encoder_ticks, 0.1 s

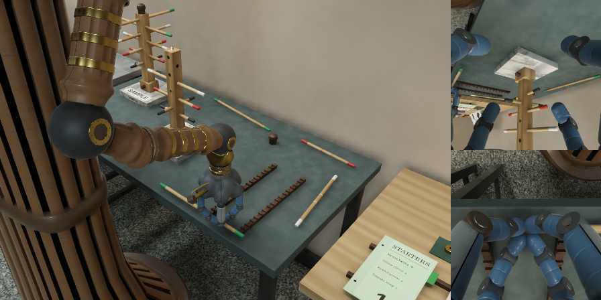R joints -13 -41 19 107 13 -67 -42, 185 -365 795, 0 0 -100, 82 58 0, 8, tips 0 -14 176, 14 -2 177, -2 14 177, -14 2 177. L joints -49 -54 42 120 64 -58 -109, 331 323 981, 24 -49 -84, 37 84 -39, 120, tips 0 70 179, 70 0 179, 0 -70 179, -69 0 179. Torso joints 657. Camera -573 -857 1657, 70 44 -56, 53 -84 1
1905,1577,2262,3261,2201,1282,1567,8,0,-14,176,14,-2,177,-2,14,177,-14,2,177,1487,1428,2528,3408,2781,1387,811,120,0,70,179,70,0,179,0,-70,179,-69,0,179,657

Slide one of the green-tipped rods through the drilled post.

1904,1577,2263,3263,2202,1281,1567,0,0,-9,174,4,0,171,0,5,171,-4,0,171,1487,1428,2528,3408,2781,1387,811,120,0,70,179,69,0,179,0,-70,179,-70,0,179,657
